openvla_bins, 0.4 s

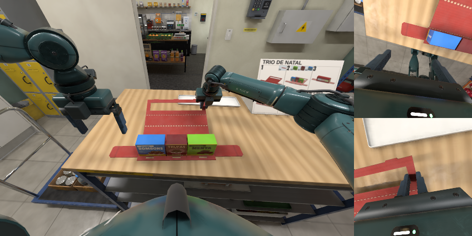R 143 -63 626, 0 44 90, 100 -1 0, 18. L -218 33 350, 0 75 66, 100 0 0, 110. Base. Head 0 41. Camera 447, 0 -75 -66

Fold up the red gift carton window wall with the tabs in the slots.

128 126 124 132 129 129 0 128 128 128 128 128 128 255 128 128 128 128 128
